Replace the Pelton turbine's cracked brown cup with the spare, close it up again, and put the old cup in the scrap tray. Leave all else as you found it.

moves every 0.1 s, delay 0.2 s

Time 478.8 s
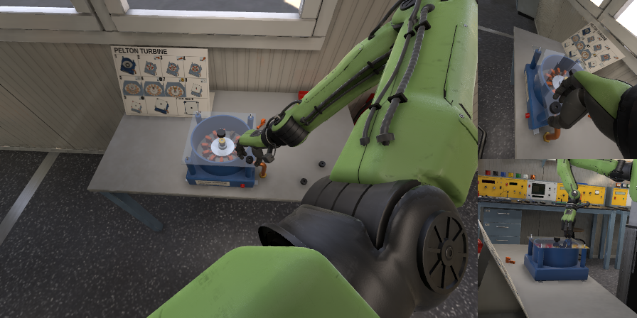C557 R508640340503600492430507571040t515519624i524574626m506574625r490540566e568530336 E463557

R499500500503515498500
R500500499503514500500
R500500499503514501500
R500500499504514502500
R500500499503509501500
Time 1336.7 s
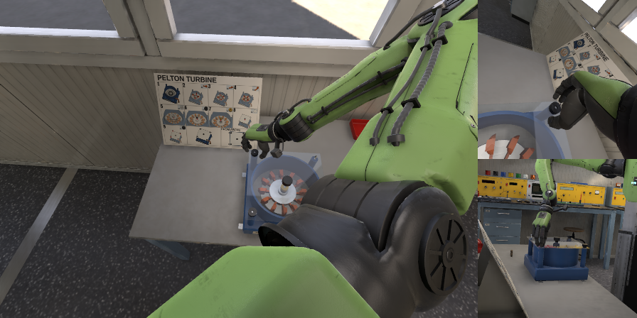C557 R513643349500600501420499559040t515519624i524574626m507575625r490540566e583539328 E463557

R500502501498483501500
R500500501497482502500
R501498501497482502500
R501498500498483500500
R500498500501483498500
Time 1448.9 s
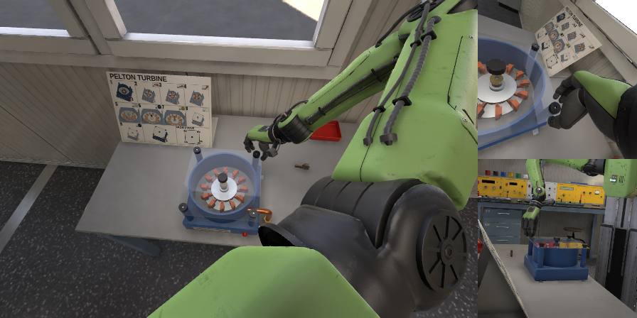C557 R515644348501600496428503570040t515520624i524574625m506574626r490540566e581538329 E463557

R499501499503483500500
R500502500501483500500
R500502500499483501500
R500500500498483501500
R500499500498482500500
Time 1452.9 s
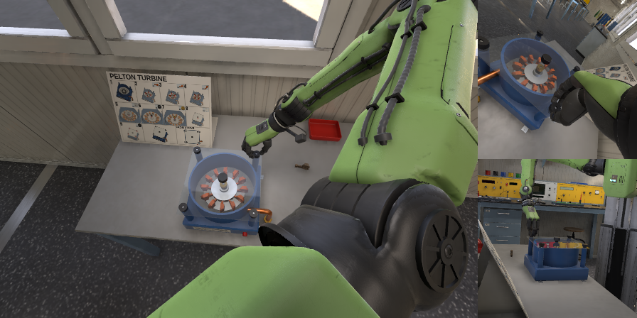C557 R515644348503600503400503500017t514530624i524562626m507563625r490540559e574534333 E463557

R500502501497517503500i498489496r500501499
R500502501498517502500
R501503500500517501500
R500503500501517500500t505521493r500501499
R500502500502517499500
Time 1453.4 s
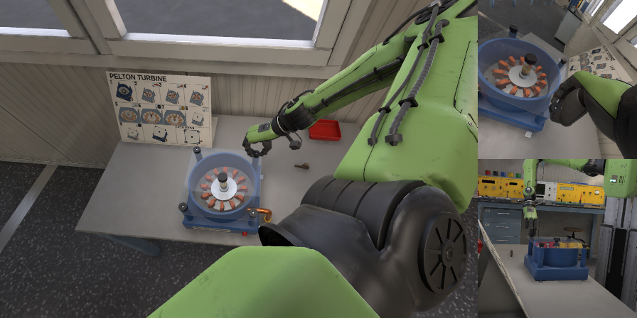C557 R515645348499600499405500530017t514529624i524561625m507562625r490542557e581538329 E463557

R501501500502517499500
R501501500500518500500
R501500500498518500500
R501500501497517500500
R501500501496516499500
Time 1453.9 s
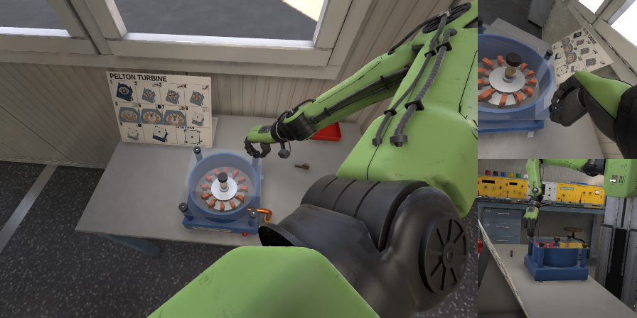C557 R515644349500600500419500559017t515529624i524561625m507562625r490543556e583540328 E463557

R500500501497517498500
R500499500498517498500
R499500500499516498500
R499500500500515498500
R499500500501515498500
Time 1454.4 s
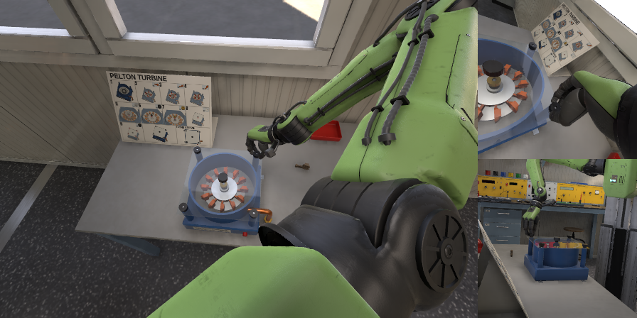C557 R515644349502600495441505580017t516529624i524561626m507562625r490543556e574535333 E463557

R499501499502515499500
R500501499502514500500
R500500499503513501500
R500500499503512501500
R500501499502509501500
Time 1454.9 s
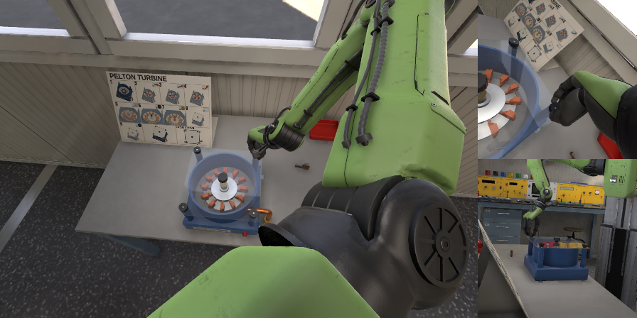C557 R515644349501600497464503593017t516530624i524561626m507562625r490543556e560531339 E463557

R500501499501505501500
hold
hold
Rt502516495i498492497m499493497
Rt501505499i499497499m500498499
Rt500499500i500501500m500501500
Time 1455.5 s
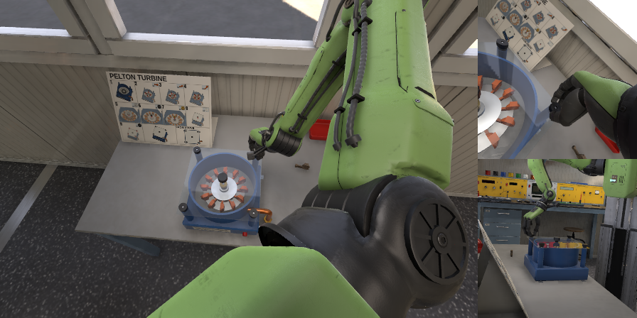C557 R515644349500600499472500596018t515529624i524562626m506563625r490543556e555532341 E463557

Rt500498500i500502500m501502500
Rt500497500i500503500m500503500
Rt500496500i500504500m500504500
Rt500491500i500512500m500511500r500498504
Rt500493501i500509500m500509500r500497506
Ri499506500m500505500r500498508
hold
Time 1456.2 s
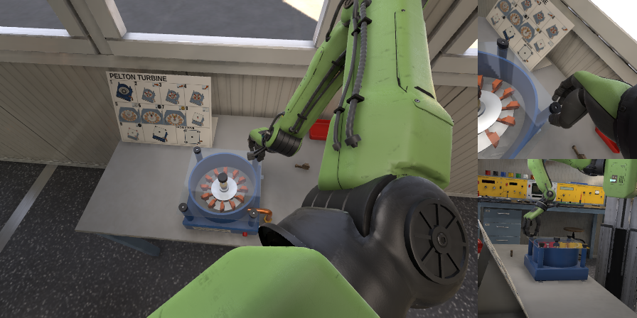C557 R515645349500600499472501596035t515522624i525571626m507571625r490541558e555532341 E463557

R499499500500499500500r500500504
R499499501499495499500
R500500501498490498500
R500500500497488498500
R500500500497487499500
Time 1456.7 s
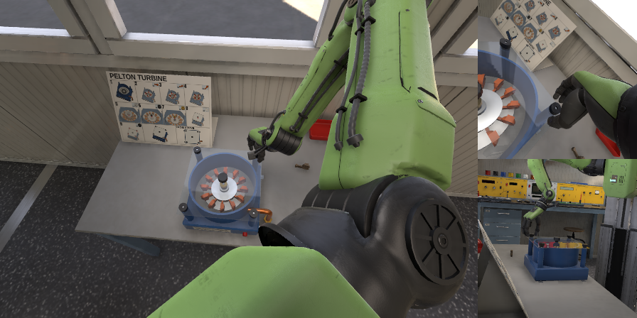C557 R515644349502600498465503594040t515519625i524574626m507574625r490540566e558531340 E463557

R500499501497486500500
R500499500498485501500
R501499499499485502500
R501500500500484503500
R500500500501484503500
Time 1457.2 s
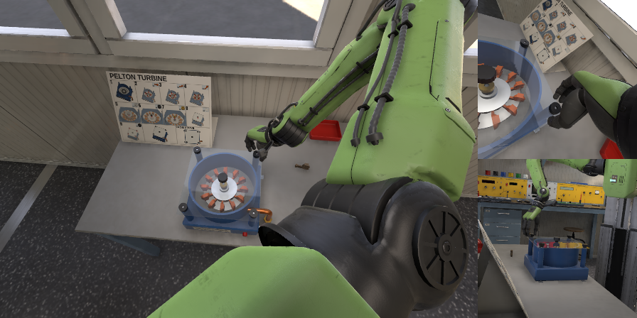C557 R515644349502600494442506581040t515519625i524574626m507574625r490540566e572534334 E463557

R500500499503484502500
R500501499504484501500
R500501499504483501500
R499501500503483500500
R499502500502483500500
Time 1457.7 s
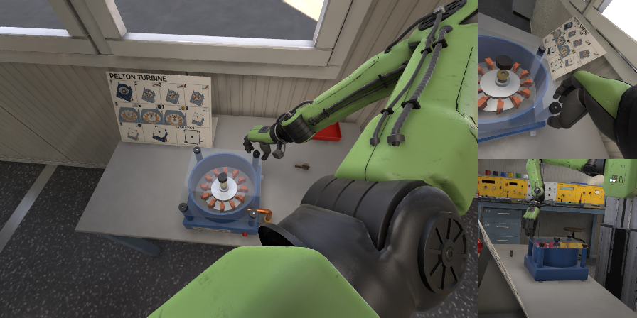C557 R515645348500600500420500560040t515519625i524574626m507574625r490540566e583540328 E463557

R499502500500483500500
R500501500498483501500
R501499500498483501500
R501498500499483500500
R500498500500483499500
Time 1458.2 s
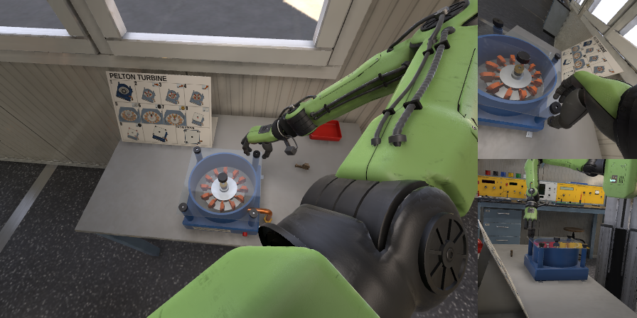C557 R515645348499600500405499533040t515519625i524574626m507574625r490540566e582539328 E463557

R499498499501483498500
R499498499502483497500
R500499500503483497500
R500499500503484497500
R500499499502485497500
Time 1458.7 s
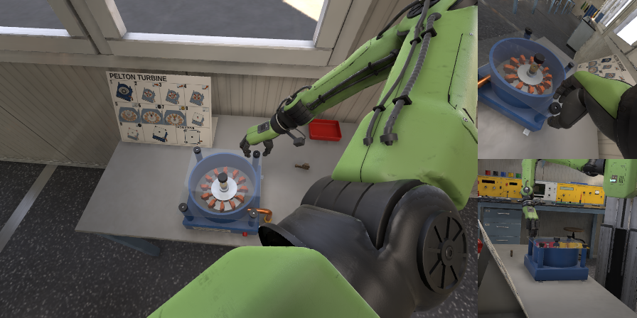C557 R516644348503600503400503502040t515519625i524574626m506574625r490540566e575534332 E463557

R500499499502485497500
R500500500502485497500
R499500500501486497500
R499500500500487497500
R499499500500487498500
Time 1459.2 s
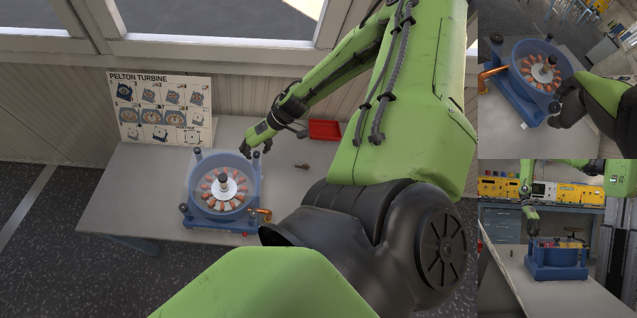C557 R516644348507600507404508474040t515519625i524574626m507574625r490540566e567531337 E463557

R499499499500488499500
R499499499501493499500
hold
R500500500500500500500
Rt500505500i500495500m500496500
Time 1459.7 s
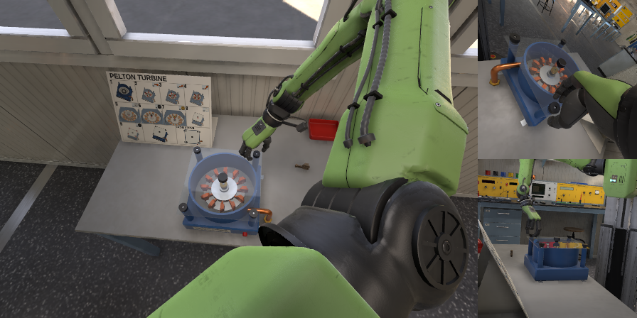C557 R516644348508599509409511460040t515519625i524574626m507574625r490540566e561529339 E463557

R500500500t500506500i500494500m500495500
Rt500506500i500494500m500495500
Rt500506500i500494500m500495500
Rt500505500i500494500m500495500
Rt500505500i500494500m500495500
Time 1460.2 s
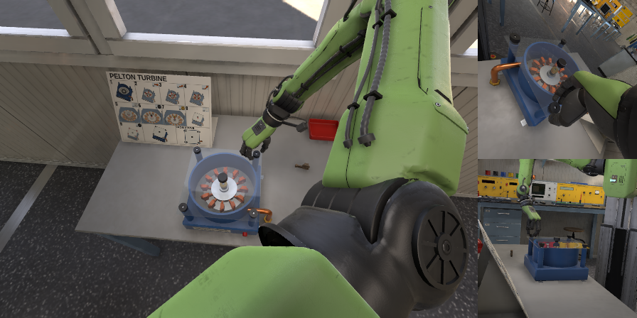C557 R516644348508599509409511460028t515525625i524568626m506569625r490540566e561529338 E463557

Rt500505499i500498499m500495500
Rt500500499i500499499m500495500
Rt500505499i500495499m500499500
R500500500500505501500t501513496i499491498m500496497r500501498
R500500500500510501500t502518495i498489497m499494496r500500497
R501500500499513502500i498491497r500500497
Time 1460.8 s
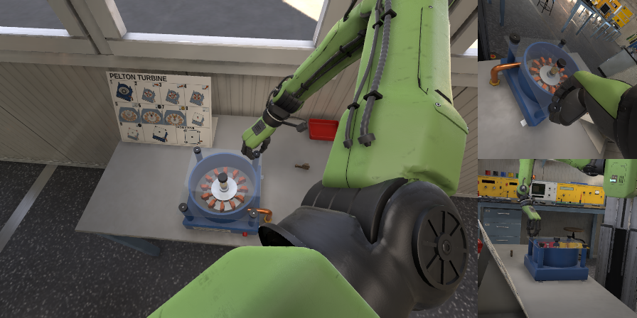C557 R516644348508599509409511460020t515528625i524564626m507563626r490540566e562529338 E463557

R500500500499513502500t503517495m499494498r500500497
R500500500499514502500i498490497m500493498r500500497
R500500500499515503500t504517495r500500497
R500500500498515503500t503518495r500500497
R500500500498515503500i499489497m500493497r500501497
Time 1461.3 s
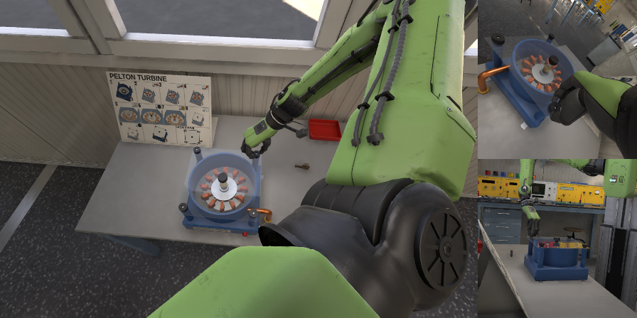C557 R516644348506600506402507483018t514530624i524563626m506562625r490540561e570532335 E463557

R500501500498516503500
R500501500498517503500
R500502500497517503500t504521493i498489496m499492496r500501499
R500502500497517502500t505523492i497488496m499491496
R500503500499517502500r500501499
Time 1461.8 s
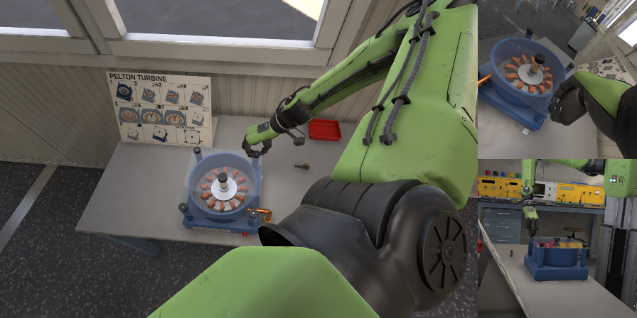C557 R515644348501600501401501512018t513530624i525562626m506562625r490541557e578536331 E463557

R500503500500517501500m500492497r500501499
R500502500501517500500
R500501499502517499500
R500501499501517499500
R500500500499517500500
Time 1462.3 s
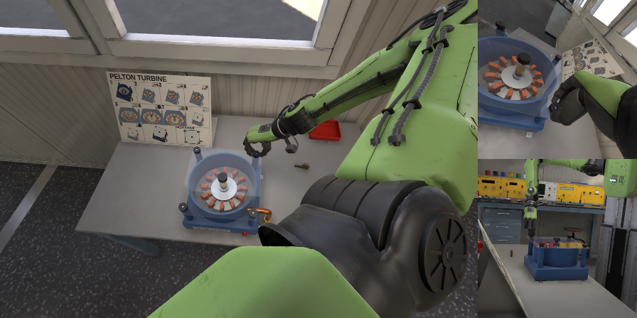C557 R515645349500600500409500542017t513530624i524562625m506561624r490543556e583540328 E463557

R500500500498517500500t506523492
R500499500497517500500
R500500501496517499500
R499500501496517498500
R499500500498516497500
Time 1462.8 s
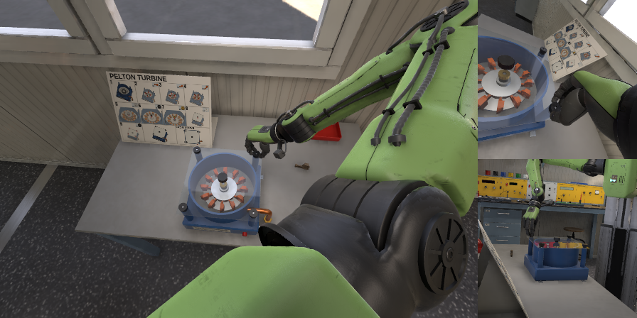C557 R515644348500600497427502568017t514530624i524563626m506562624r490543556e580538329 E463557

R498500500500516497500
R499500500501515497500
R499501500501515498500
R499501500502515499500
R499500500503514500500
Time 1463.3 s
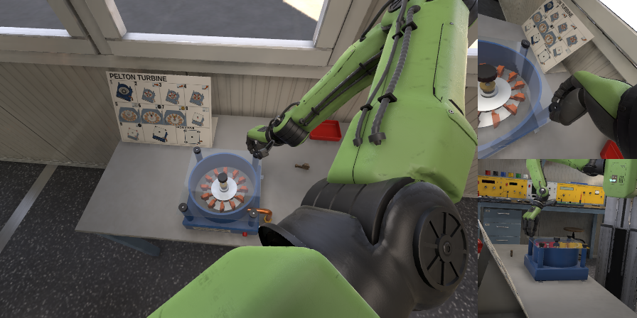C557 R515644349503600495450506586017t515530624i524563626m506561624r490543556e566532337 E463557

R499500500503513501500
R499501500502511502500
R499501500502507501500
hold
hold
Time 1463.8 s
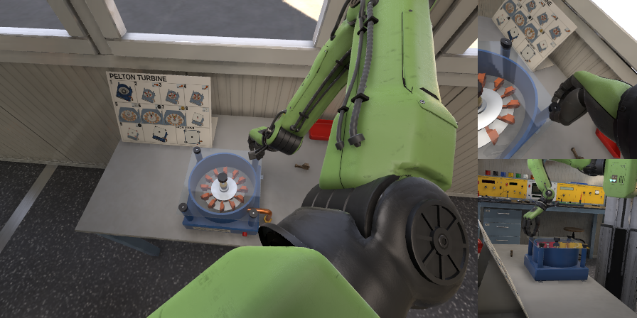C557 R515644349500600499471501596017t515530624i524562626m506561624r490543556e555532341 E463557

hold
Rt502511497i499494498m500496499
Rt500499500i500499500m500499500
Rt500499500i500501500m500501500
Rt500498500i500503500m500503500
Rt500497500i500504500m500505500
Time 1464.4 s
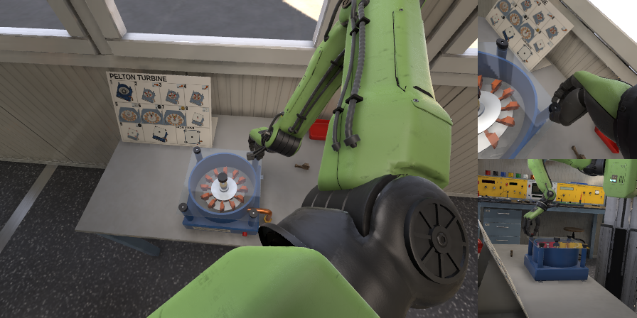C557 R515644349500600500472500596020t515527624i524563626m506562625r490543556e554532341 E463557

Rt501493500i500509500m500509500r500499502
Rt501492500i500509500m500509501r500499505
Rt500495500r500499505
Rr500499506
Rm501501500r500499505
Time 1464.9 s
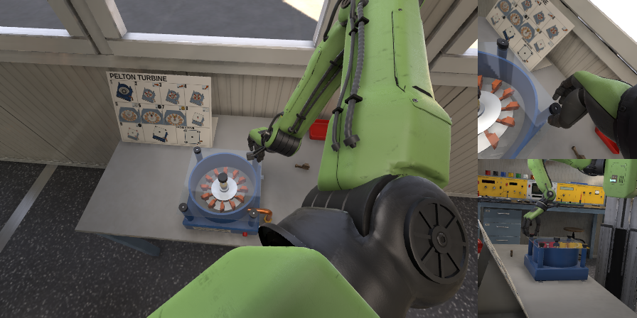C557 R515645349500600500472500596039t515520624i524574626m506573625r490542560e554531341 E463557

Rr500499504
hold
R500500500499497500500m500501500
R500500500498493499500
R500499500497489498500
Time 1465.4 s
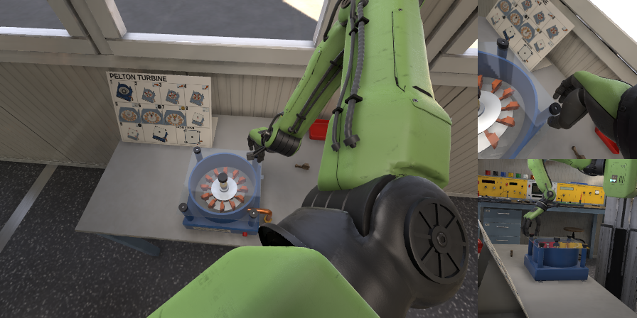C557 R515645349500600499470501596040t515519624i524574626m507574625r490540565e555531341 E463557

R500499500497487499500
R500499500497486500500
R500500500498485500500
R500499500499485501500
R500499500500485502500
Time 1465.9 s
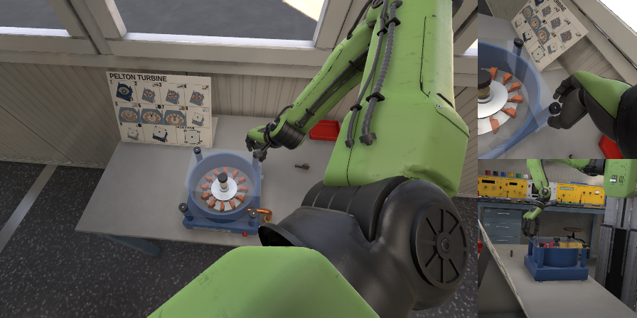C557 R515644349503600495449506586040t515519624i524574626m506574625r490540565e567532337 E463557

R501500499500485503500
R501500500502484503500
R500501500503483502500
R500501499504483501500
R499501499504483501500
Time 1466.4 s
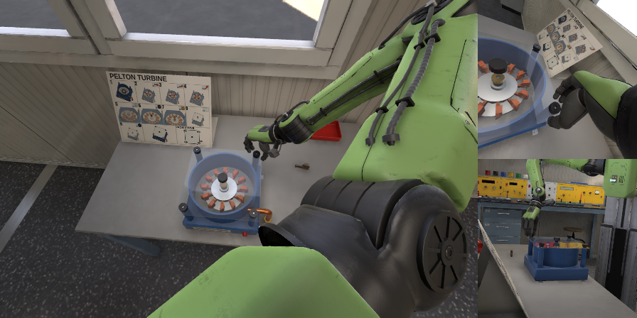C557 R515644348501600497426502568040t515519624i524574626m506574625r490540565e581538329 E463557

R499501499502483500500
R500501500501483500500
R500501500499483501500
R500500501498483501500
R500499500498483500500
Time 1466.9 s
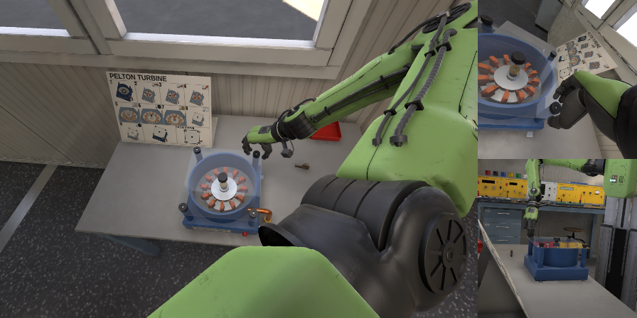C557 R515645348500600501409499541040t515519624i524574626m506574625r490540565e583540327 E463557

R500498500500483499500
R500499499501483498500
R500499499502483498500
R500499499502484497500
R499499500502484497500
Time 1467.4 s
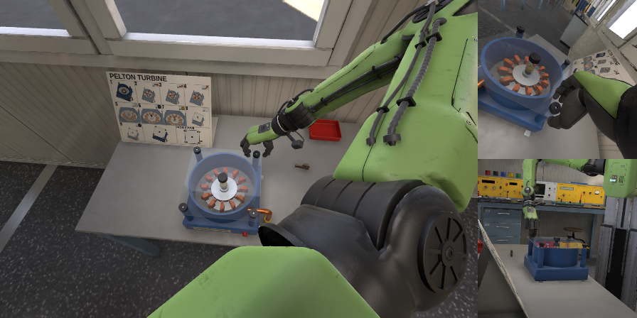C557 R515645348501600501401501511040t515519624i524574626m506574625r490540565e578536331 E463557

R499499500502484497500
R499499500502484497500
R500499499502485497500
R500499499502486497500
R500500499501486498500
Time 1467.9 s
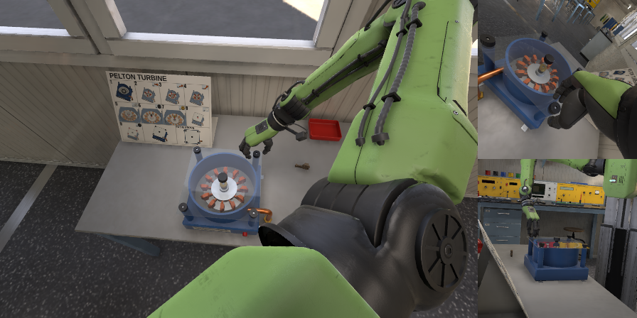C557 R516644348506600506402507482040t515519624i524574626m506574625r490540565e569531335 E463557

R499500500501486498500
R499500500500487498500
R499500499500491498500
R499500500500496499500
R500499500
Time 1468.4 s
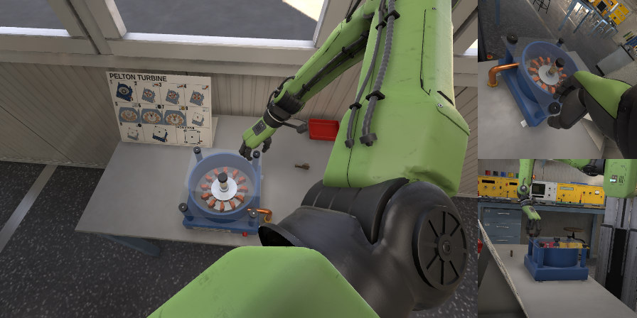C557 R516644348508599509409511460040t515519624i524574626m506574625r490540565e561529338 E463557

hold
Rt500505500i500494500m500495500
hold
Rt500505500i500493500m500495500
Rt500505500i500493500m500494500
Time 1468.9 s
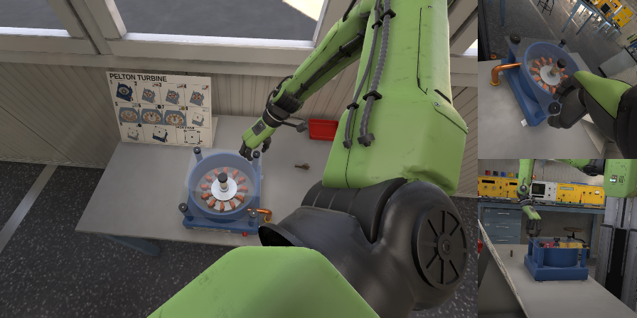C557 R516644348508599509409511460033t515523624i524570626m506571626r490540565e561529339 E463557

Rt500504500i500493500m500495500
Rt500504500i500493500m500494500
Rt500505500i500498500m500494500
Rt500500499i499499499m500494500
R500500500500502501500t500505498i499494498m500498498
R501501500500507501500t501513496i499490497m500495497r500500498
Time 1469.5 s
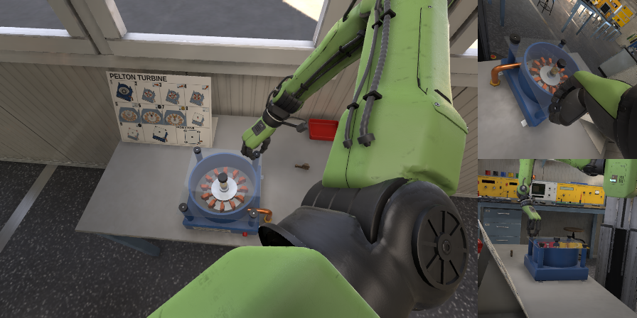C557 R516644348508599509409511460021t515527625i524563626m506563626r490540565e561529339 E463557

R501501501500511502500t502521494i498487496m499492495r500500497
R501500501500513502500t502518496i498489497m499492497
R500500501499514502500t503519494i498489496m499491496r500500497
R500500502499515502500t503520494i498488496m500490496r500500497
R500500502498515503500m500489495
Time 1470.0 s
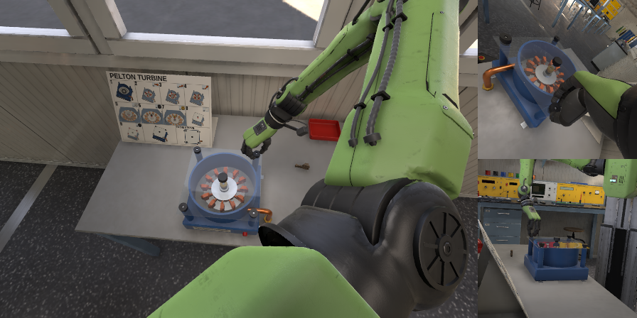C557 R516644348507600507404508475018t514529624i524562626m506563625r490540563e567531336 E463557

R501500501498515503500r500500497
R501501501498516503500
R501501501498517503500
R501501501498517503500r500501498
R501502502498517503500
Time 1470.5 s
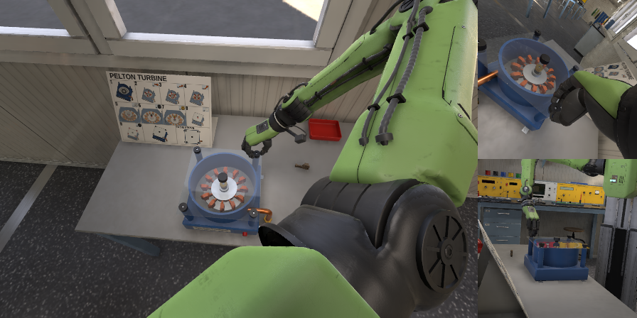C557 R515644348503600502400503503018t514529624i525561626m507563625r490541558e576535332 E463557

R501503501498517502500
R500503501499517501500t504521493r500501499
R500503501501517500500
R500502501502517499500
R501501501502518499500
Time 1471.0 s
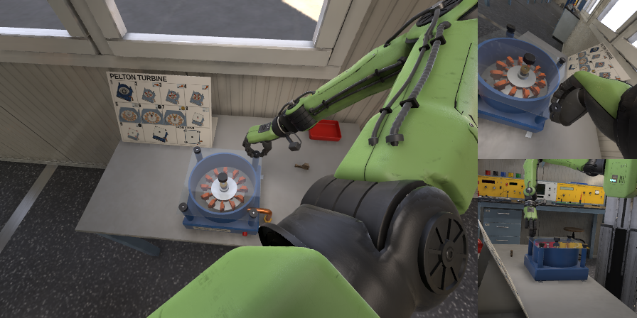C557 R515645348500600499406500533017t515529624i525560625m507562625r490542556e582539329 E463557

R501501501500518500500
R502500501498517500500
R502500502497517500500
R501500501497517499500
R500500501497517498500
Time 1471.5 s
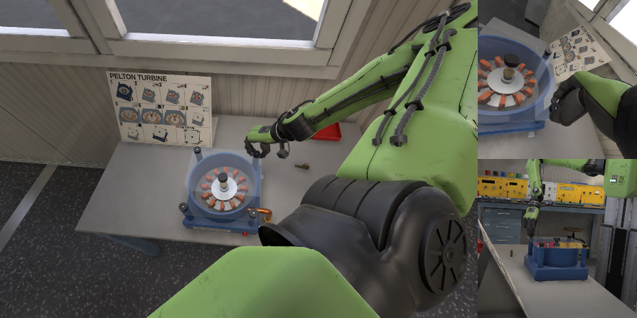C557 R515644348500600499421501561018t515529624i525561626m507563625r490542556e583539328 E463557

R500500501497516498500
R500500500499516497500
R500500500500516497500
R500501500501515498500
R500501500502515499500
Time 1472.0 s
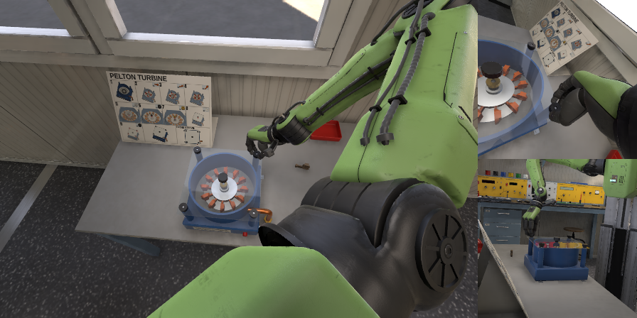C557 R515644349502600495443506582018t516529624i525561626m507563625r490542556e571533335 E463557

R501501500502514500500
R501501499503513501500
R501501499503513501500
R501501499502510501500
hold
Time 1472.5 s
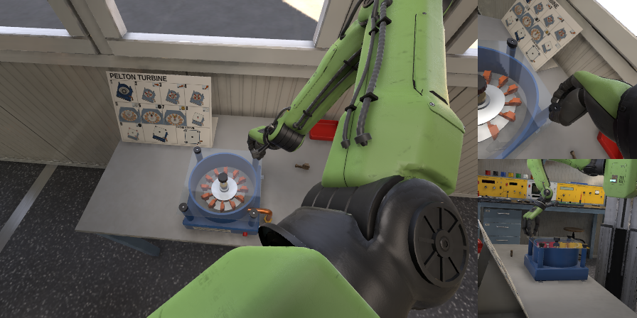C557 R515644349501600498466502594018t516529624i525561626m507562625r490542556e558531340 E463557

R501501499500501500500
hold
hold
Rt501511497i498494498m500495498
Rt501500500i500500501m500499500
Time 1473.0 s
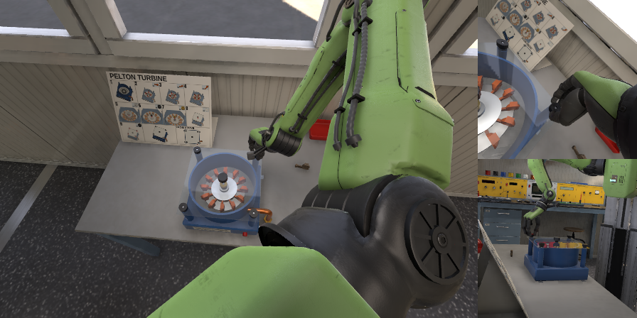C557 R515644349500600499472500596017t516529624i525561626m507563625r490542556e556532341 E463557

Rt500498500i500501500m500501500
Rt500497500i500502500m500502500
Rt500497500i500503499m500503500
Rt500493500i500511499m500508500r500499502
Rt499493500i499512499m500509500r500499505
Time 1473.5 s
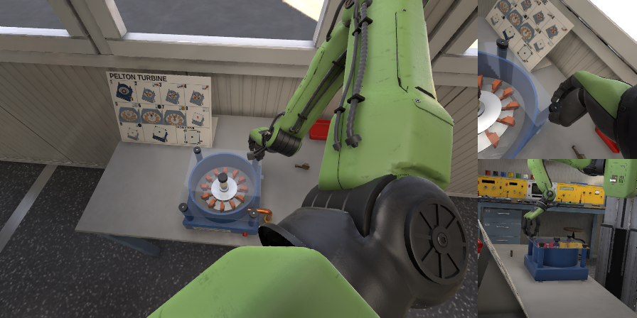C557 R515645349500600499472501596024t516526624i525564626m507565625r490542556e555532341 E463557

Ri499508500r500499506
Rr500499506
Rr500499505
R499500500500497499500i500499500
R499499501498492498500m499500500r500500502
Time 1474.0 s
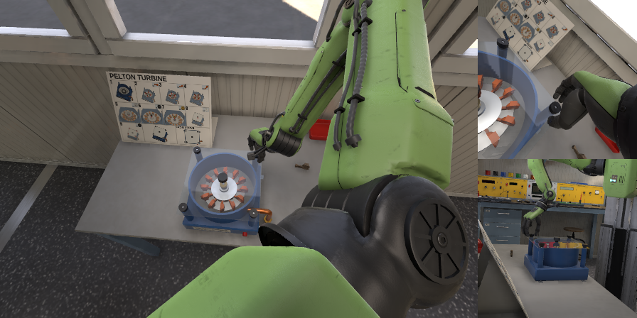C557 R515645349500600499472501596040t515519624i524575626m507574625r490540564e555532341 E463557

R499499501497489498500
R500499500497487499500
R501499500497486500500
R500499501498486501500
R500499500499485501500
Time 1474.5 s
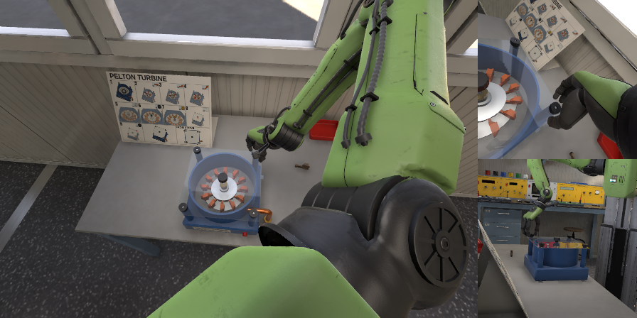C557 R515644349503600495454505588040t515519624i524574625m506574625r490540566e565532337 E463557

R500500500500485502500
R500500499500484503500
R500500499502484503500
R500500500503484502500
R500501499504484501500
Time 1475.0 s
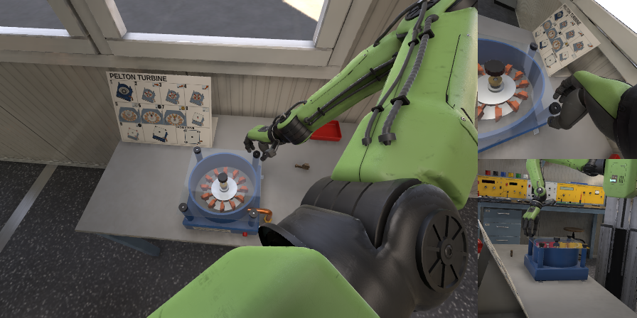C557 R515644348501600496431503572040t515519624i524574625m506574625r490540566e579537330 E463557

R500502500504483500500
R499502499502483500500
R499501500501483500500
R499501500499482501500
R500500501498483501500
